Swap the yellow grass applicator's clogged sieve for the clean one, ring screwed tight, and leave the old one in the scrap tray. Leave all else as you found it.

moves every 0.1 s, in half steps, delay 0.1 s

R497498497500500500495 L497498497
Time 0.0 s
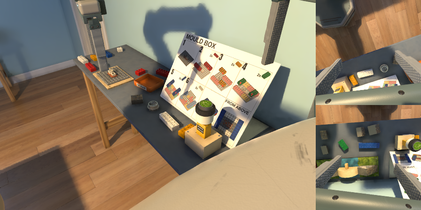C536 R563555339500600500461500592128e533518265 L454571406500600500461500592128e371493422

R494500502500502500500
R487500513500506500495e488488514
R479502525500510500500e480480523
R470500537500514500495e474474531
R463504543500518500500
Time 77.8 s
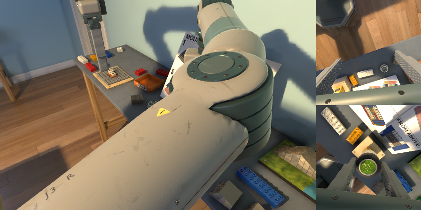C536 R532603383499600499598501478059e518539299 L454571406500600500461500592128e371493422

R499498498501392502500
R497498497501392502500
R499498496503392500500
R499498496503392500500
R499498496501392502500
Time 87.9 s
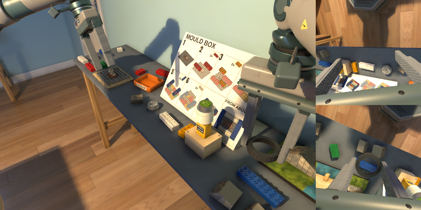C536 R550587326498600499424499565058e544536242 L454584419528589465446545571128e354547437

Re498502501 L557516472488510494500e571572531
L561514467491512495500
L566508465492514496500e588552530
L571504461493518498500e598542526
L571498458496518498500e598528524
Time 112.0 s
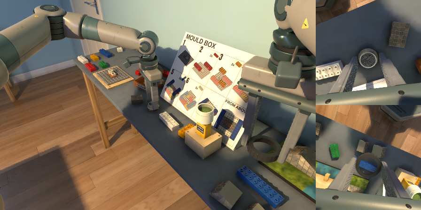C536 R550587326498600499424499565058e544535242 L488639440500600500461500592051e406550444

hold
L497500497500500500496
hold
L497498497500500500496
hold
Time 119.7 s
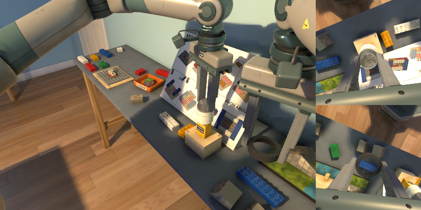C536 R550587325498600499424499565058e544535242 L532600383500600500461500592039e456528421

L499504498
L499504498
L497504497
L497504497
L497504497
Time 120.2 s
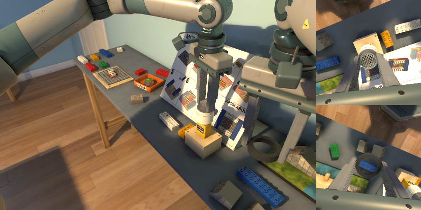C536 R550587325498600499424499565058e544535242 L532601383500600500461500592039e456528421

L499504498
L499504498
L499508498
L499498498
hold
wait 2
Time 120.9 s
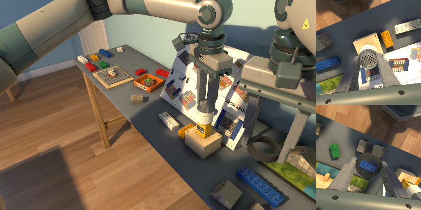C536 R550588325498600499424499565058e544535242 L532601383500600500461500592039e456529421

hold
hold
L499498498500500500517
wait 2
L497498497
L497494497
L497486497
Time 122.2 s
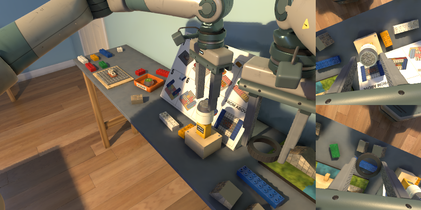C536 R550587325498600499424499565058e544535242 L532597383500600500461500592056e455526420

L497480497
hold
hold
hold
L491496508
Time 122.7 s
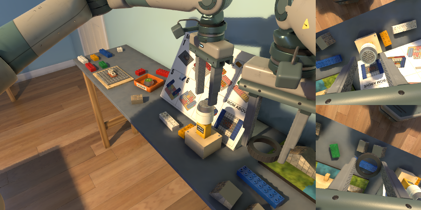C536 R550587325498600499424499565058e544535242 L532594383500600499461500592056e455525420

L485492517
L477490529
L472488535
L467488542e465498520
L462488548
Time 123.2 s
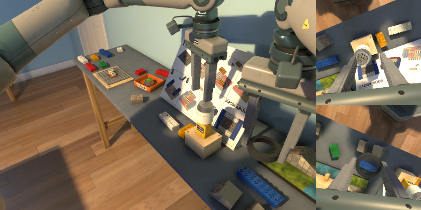C536 R550587325498600499424499565058e544535242 L528592388500600499461500592056e450525424

R497498505 L457492555
R493498513 L452494559
R489498524 L448498563
R487498528 L446498564
R485498535 L443500566e440510530
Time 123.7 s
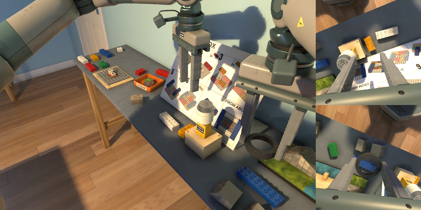C536 R549587329498600499424499565058e544535246 L519592401500600499461501592056e439527430

R486498540 L439500567
R484498544 L437500569
R482500548 L436500567
R482500551 L436500567
R480498555 L436500564
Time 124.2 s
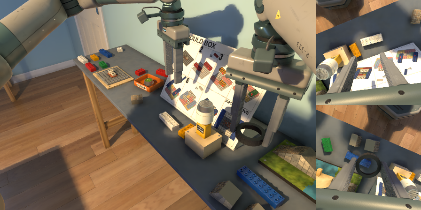C536 R546587337498600499424499565058e542535253 L508592413500600499461501592056e428529436

R479498558 L438500563e435512519
R479498560 L436500561
R478500562 L438502560
R478502562 L439502559
R476504563 L443502556
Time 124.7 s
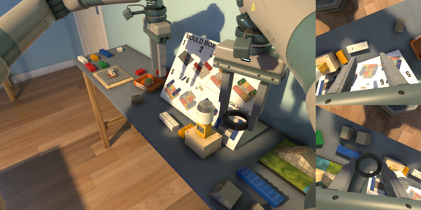C536 R542588351498600499424499565058e537535267 L495593428500600499461501592056e411533441

R476504563 L446502551
R476504563 L449500546
R478502562 L456498541
R479502560 L462498533
R478502559 L467498526
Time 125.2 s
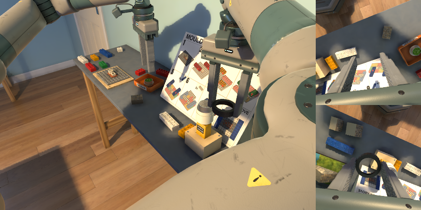C536 R538589364498600499424499565058e531535280 L486593438500600499461501592056e401536443

R477502557 L477498516
R477504557
R475504556
R474506554
R478506549
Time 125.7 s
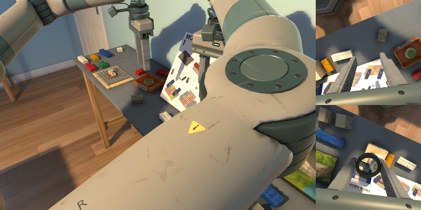C536 R534590376498600499424499565058e522535293 L483594441500600499461500592056e399537443

R481508541
R487512528
R492518519
R493522511
R497522505
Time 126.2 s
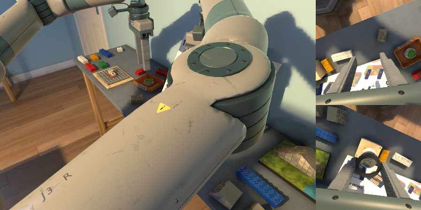C536 R532593383498600499424499565058e517537300 L483594440500600500461500592056e399537443

R496516501
hold
hold
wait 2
R499500496
R499504496
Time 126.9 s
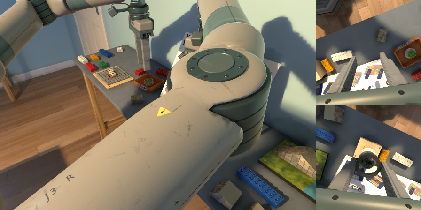C536 R532595383498600499424499565058e517539300 L483594440500600499461500592056e399537443

R501506494
R499510493
R499512493
R499514493
R499514496
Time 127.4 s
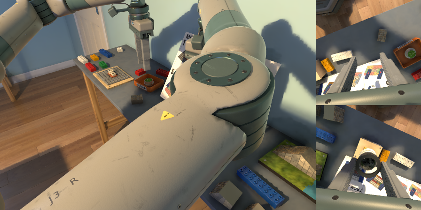C536 R532597383498600499424499565058e518539299 L483594440500600499461500592056e399537443

R499514496
R499512496
R499510496
hold
hold
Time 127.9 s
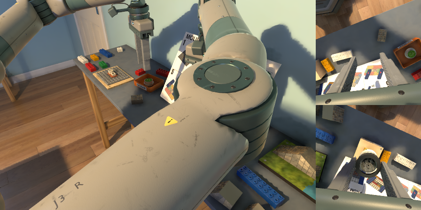C536 R532600383498600499424499565058e519541299 L483594440500600499461500592056e399537443

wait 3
R499498498
R499500498
hold
R497502497
hold
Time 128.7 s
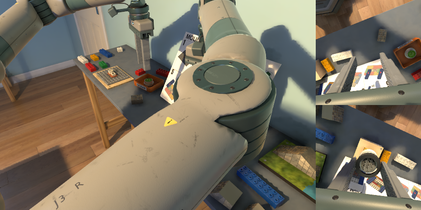C536 R532601383498600499424499565058e518542299 L483594441500600499461500592056e399537443

hold
R499502496
hold
R497502497
R496502495
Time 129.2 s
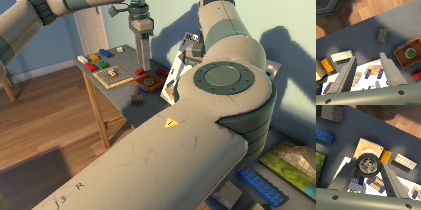C536 R532601383498600499424499565058e519542299 L483594440500600499461500592056e399537443

R496502495
R497504497
hold
R497498497
hold
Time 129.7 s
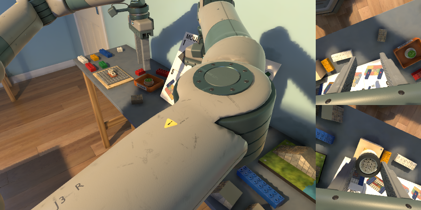C536 R532602383498600499424499565058e518542299 L483593440500600499461500592056e399537443

hold
hold
hold
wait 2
R500500497
R500504497
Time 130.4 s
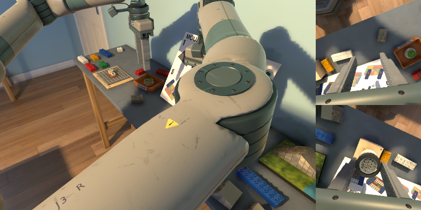C536 R532602383498600499424499565058e519542299 L483594440500600499461500592056e399537443

R499506496
hold
hold
R500504497
R499504498
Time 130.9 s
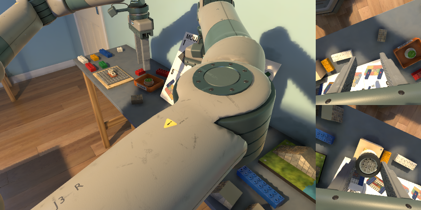C536 R532602383498600499424499565058e518542299 L483593440500600499461500592056e399537443

R499504498
R500504497
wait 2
R498504494
hold
R495504494
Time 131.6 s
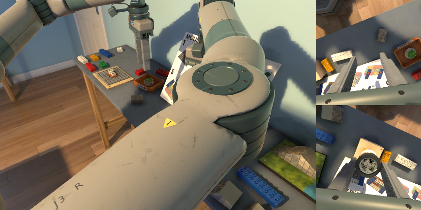C536 R532602383498600499424499565058e519542299 L483593440500600499461500592056e399537443

R496504498
hold
R498502501
R497502497
hold
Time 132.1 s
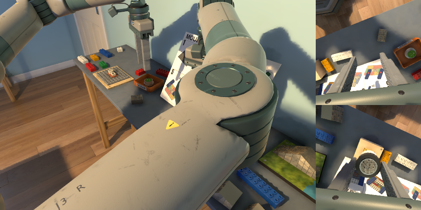C536 R532602383498600499424499565058e519542299 L483593440500600499461500592056e399537443

R497504497
hold
R497506497500502500500
hold
hold
R497506497500500500500
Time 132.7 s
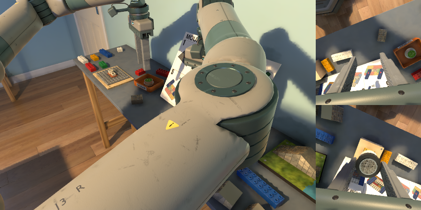C536 R532602383499600500425500566058e519542299 L483593440500600500461500592056e399537443

R497504497
R497504497502500499500
hold
hold
R497504497500500500500
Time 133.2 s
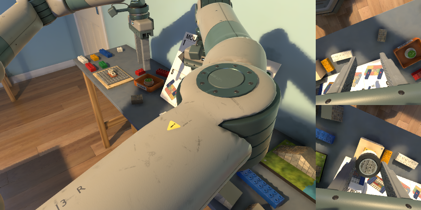C536 R532602383501600500425500566058e520542298 L483593440500600499461500592056e399537443

hold
R499502498
R500504497
hold
R498504494
R497504493
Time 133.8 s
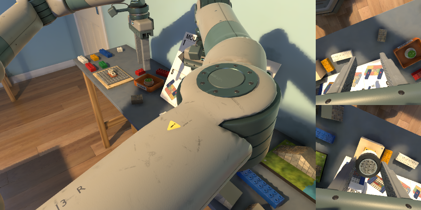C536 R532602383501600500425501566058e520542298 L483593440500600499461500592056e399537443

R495504494
hold
R496504498
hold
R497504500
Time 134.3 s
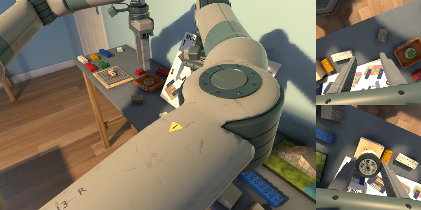C536 R532602383501600500425501566058e520542298 L483593440500600500461500592056e399537443

R498504501
hold
R499502498
R499504498
hold
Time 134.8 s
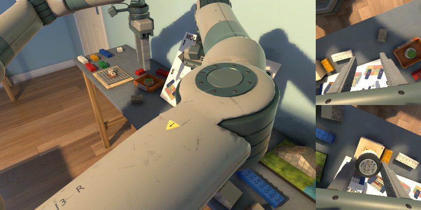C536 R532602383501600500425501566058e519542299 L483593440500600500461500592056e399537443

R500504497
R499500496
hold
R497500497
R497502497
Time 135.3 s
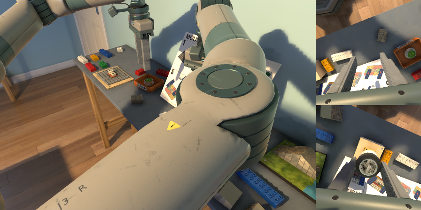C536 R532603383500600500425500566058e519543298 L483594441500600499461500592056e399537443

R497506497
R497508497
R499510496
hold
R500508497
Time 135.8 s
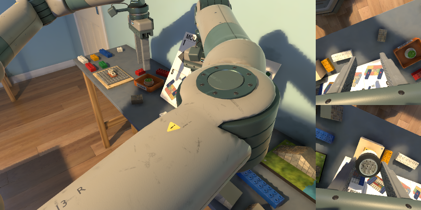C536 R532603383501600500425500566058e519543298 L483593440500600500461500592056e399537443

hold
R499506498
hold
R500498497
hold
hold
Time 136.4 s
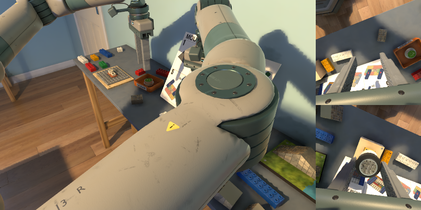C536 R532603383500600500425500566058e519543299 L483594440500600499461500592056e399537443

hold
hold
hold
R496500495502510499500
R496500495502522499500
R496502495500540500500
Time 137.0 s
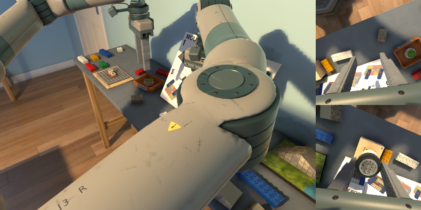C536 R532603383501600500428500569058e520543298 L483593440500600499461500592056e399537443

R496502495500556500500
R497502497500566500500
R497500497501572502500
R499502496501574502500
R499502496501576502500
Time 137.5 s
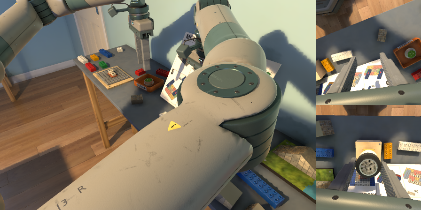C536 R532603383501600500464500593058e520542298 L483593440500600499461500592056e399537443

R497500497501576502500
R497500497501576502500
R497502497501576502500
R497502497501576502500
R497500497501576502500
